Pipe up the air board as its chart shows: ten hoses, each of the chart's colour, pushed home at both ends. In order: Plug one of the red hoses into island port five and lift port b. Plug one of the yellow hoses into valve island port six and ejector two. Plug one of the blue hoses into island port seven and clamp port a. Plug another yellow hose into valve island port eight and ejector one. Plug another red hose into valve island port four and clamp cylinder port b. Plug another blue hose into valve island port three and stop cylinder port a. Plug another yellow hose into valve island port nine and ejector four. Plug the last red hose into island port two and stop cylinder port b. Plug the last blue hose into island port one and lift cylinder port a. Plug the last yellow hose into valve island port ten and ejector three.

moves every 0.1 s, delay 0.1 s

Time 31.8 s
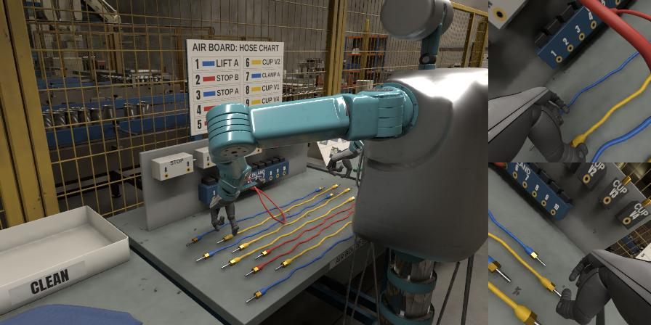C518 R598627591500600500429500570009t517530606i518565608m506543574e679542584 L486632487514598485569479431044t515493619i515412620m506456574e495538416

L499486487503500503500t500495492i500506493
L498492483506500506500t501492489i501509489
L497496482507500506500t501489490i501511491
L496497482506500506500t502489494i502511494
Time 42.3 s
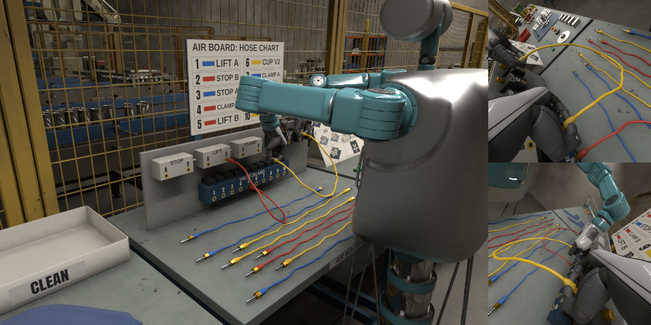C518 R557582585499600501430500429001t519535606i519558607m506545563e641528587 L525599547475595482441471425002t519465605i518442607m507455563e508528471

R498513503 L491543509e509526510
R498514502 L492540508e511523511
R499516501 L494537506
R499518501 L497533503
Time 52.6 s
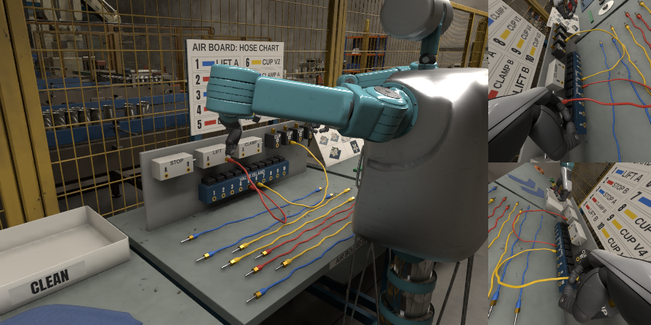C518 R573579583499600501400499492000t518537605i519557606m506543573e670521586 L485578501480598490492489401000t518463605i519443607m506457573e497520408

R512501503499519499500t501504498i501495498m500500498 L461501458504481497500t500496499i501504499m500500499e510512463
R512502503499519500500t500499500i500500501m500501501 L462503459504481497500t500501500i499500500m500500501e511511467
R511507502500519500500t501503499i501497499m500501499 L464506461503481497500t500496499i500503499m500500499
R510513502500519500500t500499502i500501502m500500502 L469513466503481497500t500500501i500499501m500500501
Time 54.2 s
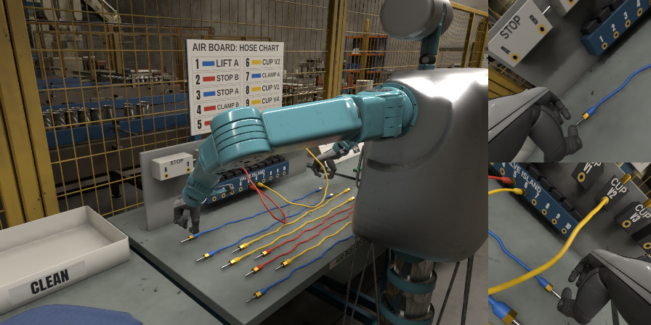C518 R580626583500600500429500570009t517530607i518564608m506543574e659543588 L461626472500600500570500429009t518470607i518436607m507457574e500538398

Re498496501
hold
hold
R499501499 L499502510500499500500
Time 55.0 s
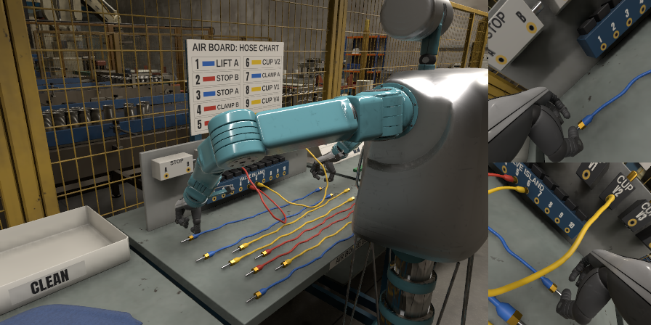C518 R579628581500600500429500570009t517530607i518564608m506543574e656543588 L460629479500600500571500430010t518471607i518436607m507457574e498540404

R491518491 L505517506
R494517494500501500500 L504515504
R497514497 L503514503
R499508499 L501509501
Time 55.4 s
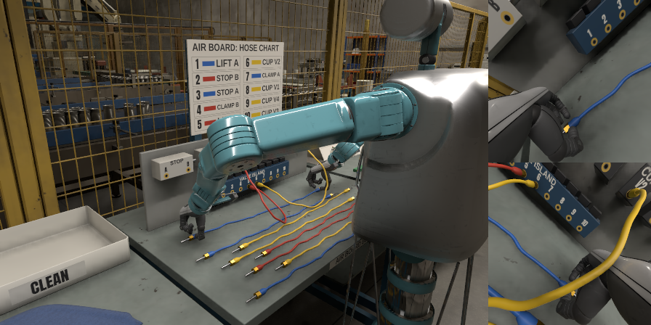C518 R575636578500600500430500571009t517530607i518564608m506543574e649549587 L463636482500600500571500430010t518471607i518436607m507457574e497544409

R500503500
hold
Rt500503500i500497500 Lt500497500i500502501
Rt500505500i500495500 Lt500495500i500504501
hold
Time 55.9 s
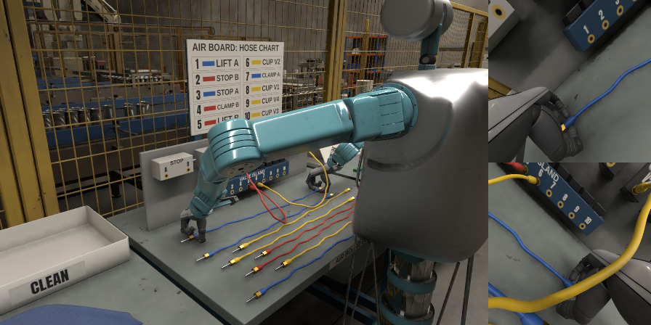C518 R575638577500600500430500571009t517530607i518564608m506543574e648551586 L463638482500600500571500430009t518470606i518436607m507457574e497545410

Ri500495501 Li500505500
Rt500499499i500499499 Lt500502500i500501500
Rt501501498i501498498m500500497 Lt500500499i500502499m500500498
Lt501499498i501502498m500500497
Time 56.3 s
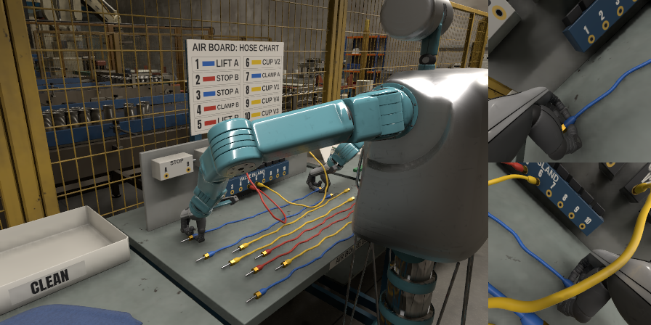C518 R575638577500600500430500571004t517532607i518560608m506543574e648551586 L463638482500600501571501430004t517467607i518439608m507457574e497545410

Rt501504498i501497499m500500497 Lt501497499i501503499m500500497
R500496499t501508497i501493498m500500497 L501496499t501492497i501507497m500500497
R500489499t501514494i502487494m500500497 L502489500t501486494i502513494m500500497
R500481498500498500500t502518490i503483490m500500497e504487503 L508481499500503500500t502482490i503517490m500500497
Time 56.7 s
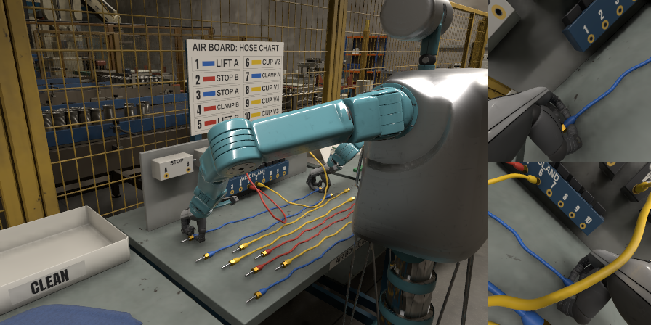C518 R575637577500600500430500571003t518533606i519559607m506543570e649550586 L463637482500600500571500430003t518467606i518441607m507457571e497544409

R502477495501495500500t502518490m500500497e506483504 L520477494500508500500m500500497
R503474491501492500500t502519489i503484491m500500497 L532474492500513500500t502481489i503516491m500500497
R504471489501490500500m500500497 L539471491500516500500m500500497
R503466489501489500500i503483490m500500497 L540466494500517500500m500500497
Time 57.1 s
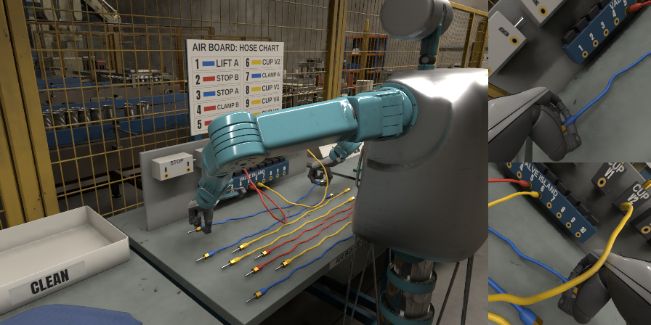C518 R576627574500600501424499565001t518535606i519558607m506543566e653543588 L473627480499600500561501421001t518465606i519442607m507457567e500539398

R502461490501489500500e512475502 L537461500499517500500m500500497
R500456491501489500500e511472501 L531456508499517500500
R498453493501490499500m500501499e509471500 L525453514500517499500
R497452494501490499500e509470499 L521452517500516499500m500499499
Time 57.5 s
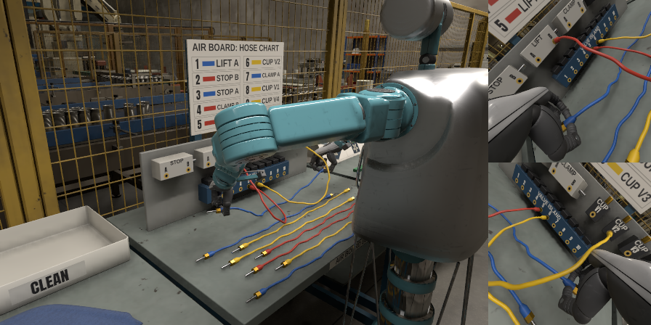C518 R576610570500600503415498552001t518535606i519558607m506543564e658532589 L487610481499600500540501408000t518464606i519441607m507457564e503533391

R497452494501490500500 L520452517500516499500
R496452494501490500500 L521452518500517500500
R495453493501488500500e505487498 L521453520500517500500e495482513
R491459493501486500500e502477495 L519459522499517500500
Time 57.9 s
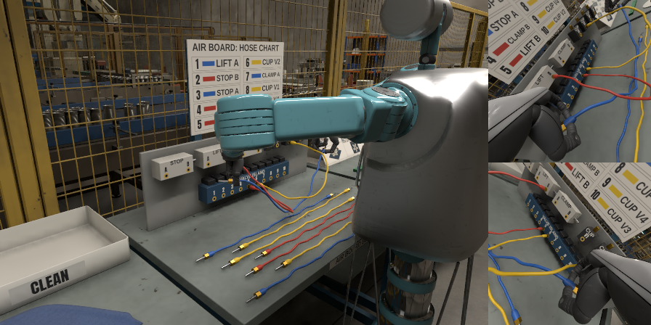C518 R575592568499600505409497541001t518535606i519558607m506544563e661523588 L495592487499600501520501402001t518464606i519442607m507456563e503529392

R486469492501484500500 L516468524500518500500
R480479493502482500500 L512479525500518499500
R478490492502481499500 L508490525500516499500
R476497493502481500500 L506497525500514500500
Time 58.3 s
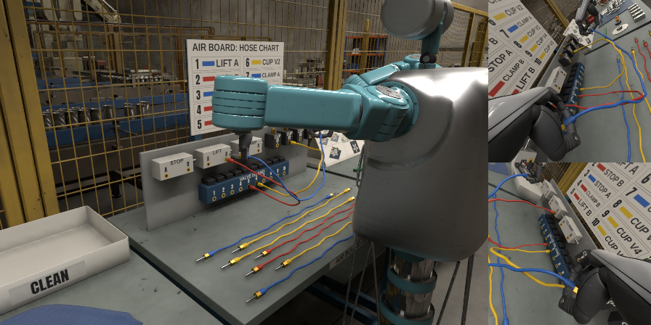C518 R570578565498600507402497519001t518535606i519558607m506544563e660515587 L502578497499600500494500400000t517464606i519442607m507456563e499522402

R476501493501481500500 L504500524500514500500
R477502493501481500500 L504501522500514500500
R476502493502481500500 L504501523501514500500
R476502493502482501500e477499498 L504501523501514500500
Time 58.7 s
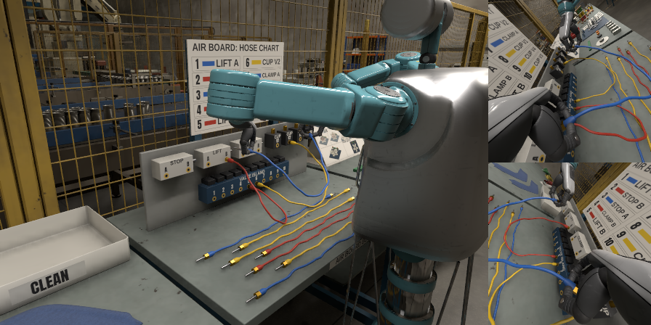C518 R560578562497600508400498491001t518535606i519558607m506544563e651514586 L504577507499600500473500404000t517464606i519442607m507456563e496521414

R476501493502482501500e476500497 L504501523500514500500e497498530
R476501493502481500500 L504501523500513500500e499500531
R476501493502481500500 L504500524500513501500
R476502493502481500500 L504501523500514500500
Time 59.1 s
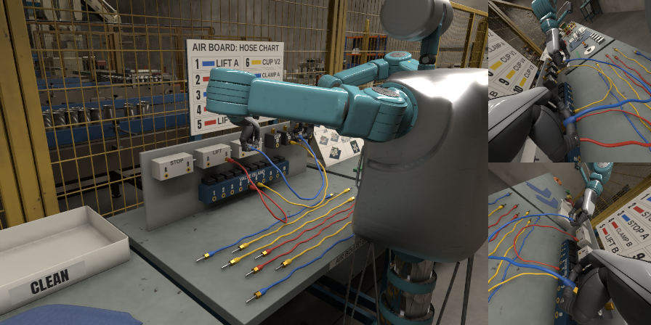C518 R549578559494599510407498464001t518535606i519558607m506544563e641514585 L505578517499600501454500411000t517464606i519442607m507456563e495521426

R477502493502481501500 L504501523500514500500
R477507493502481501500 L504502523501514500500
R477515494502482501500 L504503524501513501500
R481528495502486500500 L503505521500510501500t504483490m500499500
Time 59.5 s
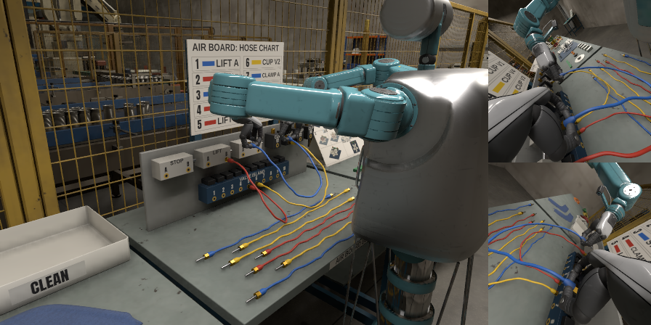C518 R538581555490599511422499437001t518535606i519558607m506544563e627523583 L507578529499600502435501424000t517464605i519442607m507456563e496525443

R488543499502492500500e483526495 L501507514500506500500
R494550502e488527496 L500509509
R495550505500499501500e491528496 L501510507
R493546507 L502511507
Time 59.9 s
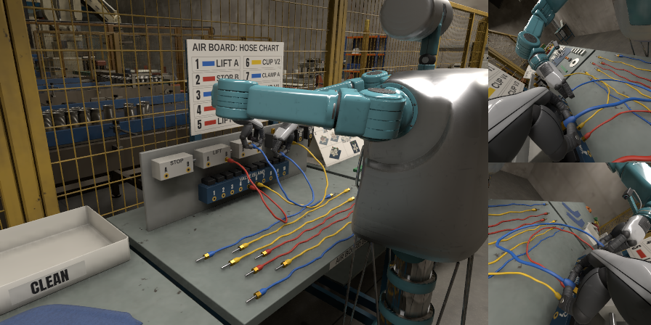C518 R533596555490599511429501429001t518535606i519558607m506544563e621532581 L507581534499600502429500430001t518464606i519442607m507455563e497527449

R492544509 L502512506
R492541509 L502512506
R493539507 L502514506
R496535505 L502517505e502506507
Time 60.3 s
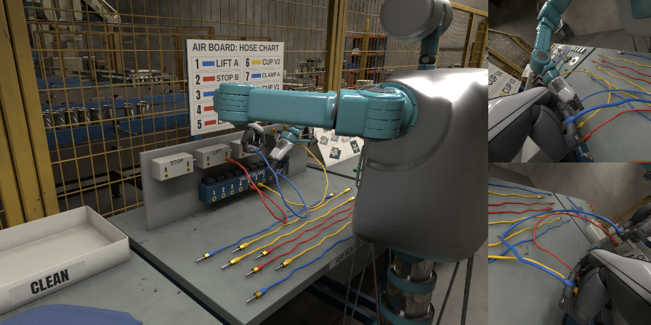C518 R530617558489599511430500429001t518535606i519558607m506544563e617548577 L508587537499600502429500429001t518464606i519442607m507455563e498531452

R498530503 L502519503e502505506
R500521501 L501515501e501506503
R500510500 L501508500
L500502500
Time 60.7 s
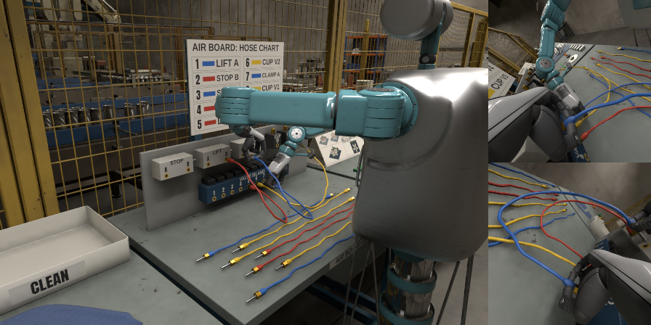C518 R529628559489599511430500429001t518535606i519558607m506544563e615554574 L509593538499600502429500429001t518464606i519442607m507455563e499533454

hold
hold
hold
R498499501501502499500 L498500501499499500500
R497499502501503499500 L497501503499498500500
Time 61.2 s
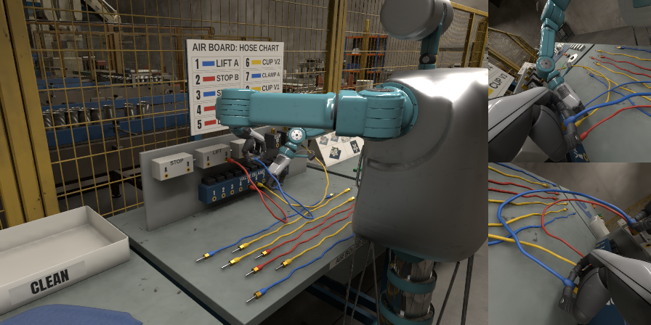C518 R529628559489599511429500430001t518535606i519558607m506544563e615554574 L509593538499600501430500429001t518464606i519442607m507455563e499533454

R496499503 L496501504
R496499504500501500500 L496500504500499500500
R495498504 L496499504
R495498504 L496500504
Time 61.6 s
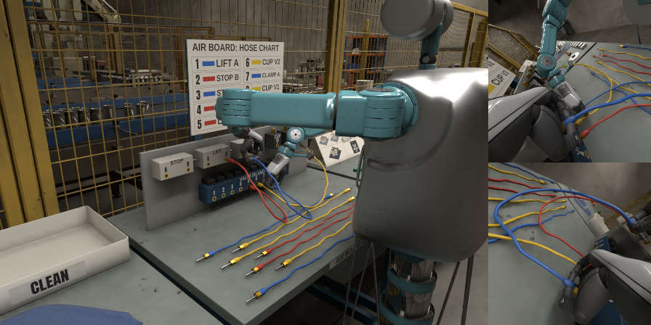C518 R527627561489599512428501431001t518535606i520558607m506544563e614553573 L507593540499600501431500428001t518464606i519442607m507455563e500533456

R496499503500501500500
R498500501
hold
hold
R498498500501500501500t502516491i502484491m500501499 L499499501t503485492i502514492
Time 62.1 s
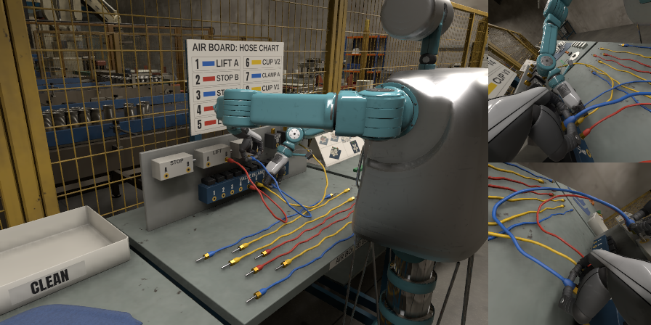C518 R527627561489599512428500431001t518535606i520558607m506544563e613554573 L507594541499600501431500428001t518464606i519442607m507455563e500534456

R498495500503500503500t502514492i502486492 L499498502t503487493i502513493
R498494501504500504500t502513493i502487493 L499497502t503489494i502511494
R498495501504500504500t502512494i502488494e502491505 Li502510495
R498496501505500504500t501512494 L498498501t502490494
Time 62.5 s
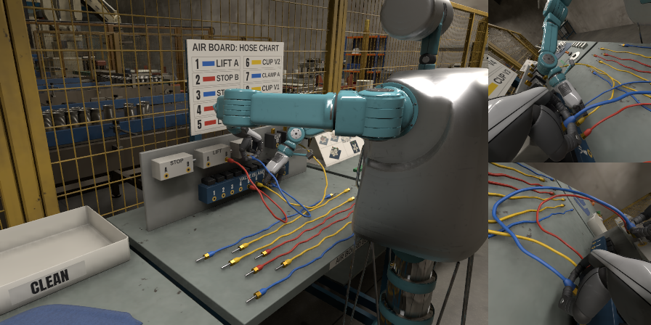C518 R526626562485598516428500431002t518535606i518558608m506545562e615551575 L506593541499600501431500428002t519465606i520442607m507455563e500533457

R498495502506500505500t501511494i502489494 L498498502500501500500t501490495
R498496501505500505500 L498498503t501491495i501509495
R497498502504500505500 L497499502i501509496
R497500503504500504500t501511494 L496500502i501508496
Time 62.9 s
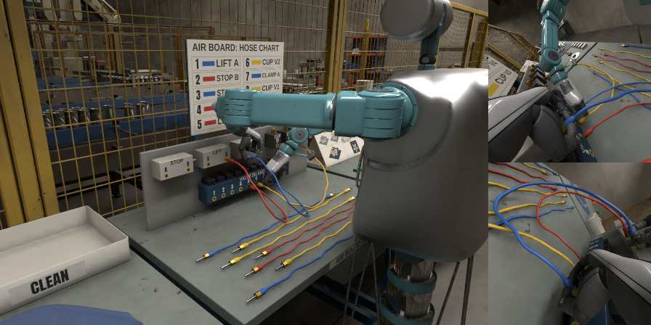C518 R525624562479595523428500431002t518535606i518558608m506545562e616549576 L506592542499600501430500429002t519465606i518442607m507455563e501534458

R497500504504500504500t501511495i502490495 L496500503
R498499504503500503500 L497500503
Lt501491496
hold
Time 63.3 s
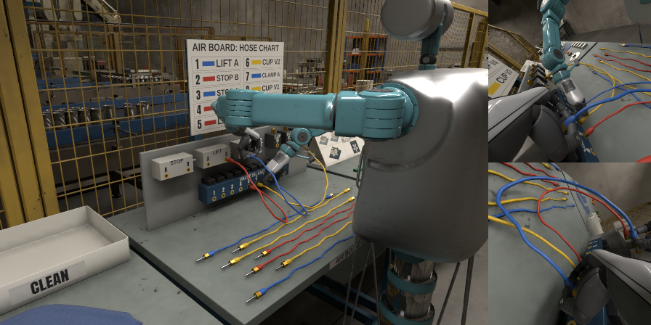C518 R524624563474593527428500431002t518535606i518558608m506545562e616548576 L505592543499600501430500429002t519465606i518442607m507455563e501534459

hold
L499500501
Rt501508496i502492496 Lt501493497i501506497
Rt500503499i500497499 Lt500498499i500502499
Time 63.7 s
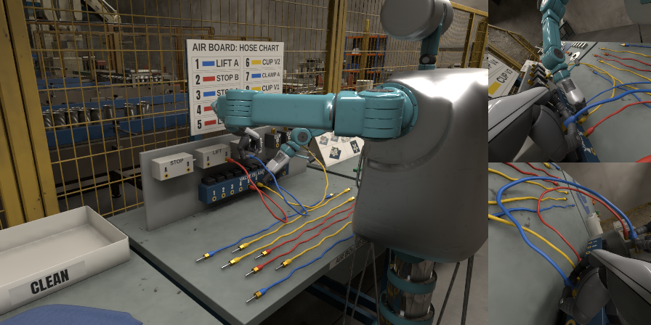C518 R524624563474593527428500430002t518535606i518558608m506545562e616548576 L505592543499600501430500429002t519465606i518442607m507455563e501534459

Rt500499500i500501500 Lt500501500i500499500
Rt500499500 Lt500501500i500499500
Rt500498500i500502500 Lt500502500i500498500
Rt500497500i500502500 Lt500502500i500498500
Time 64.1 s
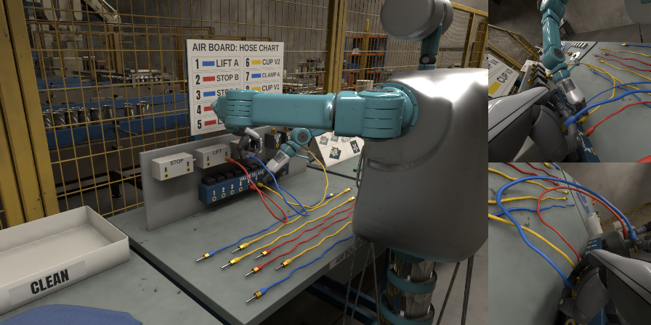C518 R524624564474593527428500431004t518533607i518560608m506545562e616548577 L505592543499600501430500429005t519467607i518440608m507455563e501534459

Rt499496500i499504500 Lt500504499i500497499
Lt500502500
Rt500499500i499504500 Li499498500m500501503
Ri499504500 Lt499500500m500501506
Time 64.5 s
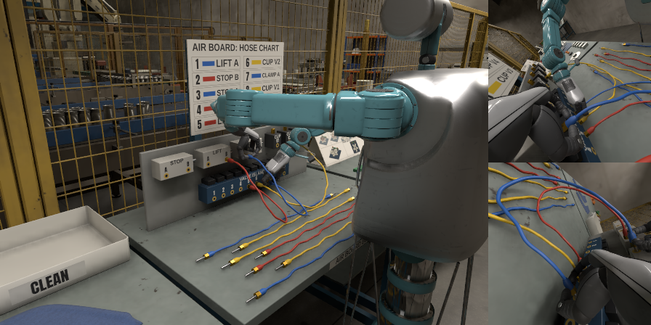C518 R524624564474593527428500431010t517529607i518562608m506545562e616548577 L504592543499600501430500428009t519470606i518437607m507455563e501534459

R499500499 L501500499
R502501495500499499500 L504500496m500500506
R506501492 L507501493500501500500t499500500m500500505
R508502490500499499500i500502500m500499502 L509501491m500501505
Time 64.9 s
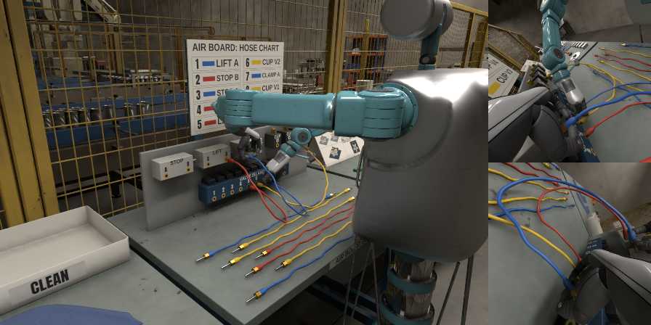C518 R525624563474593527428500430011t518529607i517565608m506545562e616547577 L506592542499600501430500429009t518470606i518436608m507456570e500534457

R509502490m500498506 L509501491500501500500
R506501493500499500500i500501500m500498507 L506500494
Rm500499507
Rm500500506
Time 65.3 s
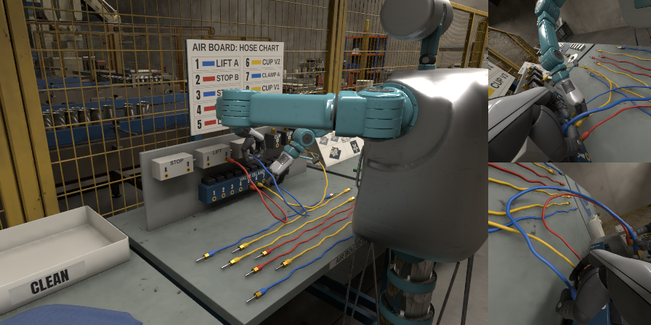C518 R527625560474593527429500429010t518529607i517566608m506543567e617546578 L509592539499600501429500429009t518470606i518436608m507457574e499533455

Rt500503500i500498501m500500505 Lt500498500i500503500
Rt500505500i501496500 Lt500495500i501505500
Ri501495500
Ri501495500 Li501505500
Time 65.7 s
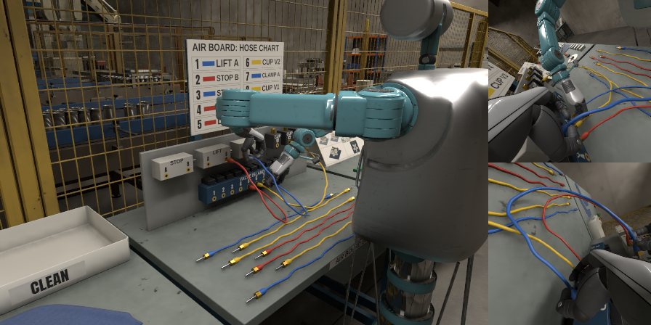C518 R527624559474593527429500429006t518533607i518563608m506543574e617546578 L509592539499600501429500429004t518467606i518439608m507457574e499533454

Ri500495500 L500500501i500505500
Ri500495500 Lt500499500i500505500
Rt499502500i500495500 Lt500498500i500505500
Rt500502500i501495500 Lt500497500i501505500
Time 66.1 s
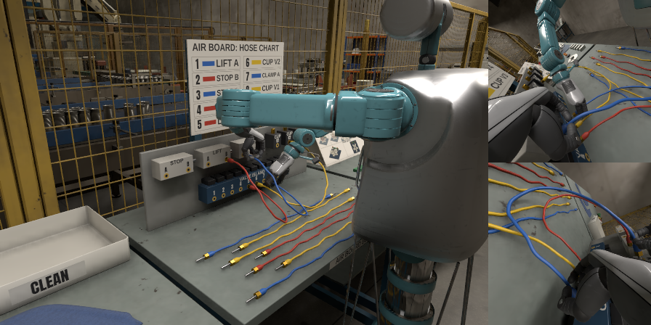C518 R528625559474593527429501429001t518534607i518558608m506543574e617546578 L509592539499600501429500429000t518465606i519444608m507457574e499533455

Rt500503500i501495500 Lt500497500i501505499
Rt500503499i501495499 Lt500496500i501505499
Rt500504500i501495499 Lt500495499i500501499
Rt500500499i500498499 Lt500492496i501508495m500500499
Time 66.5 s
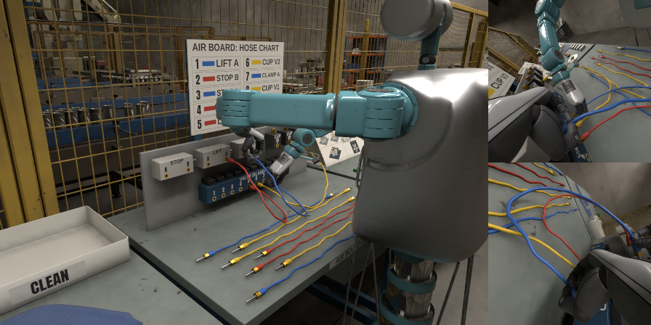C518 R528624559474593527429501429000t518536607i519553609m506543574e617546578 L509592539499600501429500429000t518464607i519447609m507457574e499533455

R499501501t500508495i501491494m500500498 L499501500t501485490i503515489m500500497
R496501504t502516490i503484489m500500497e496499498 L497500503t503480486i505520485
R492500508t502521487i504481486m500500497 L494500507m500500497
R491500510501500500500i504482487m500500497 L492500509t502481487m500500497e505497510
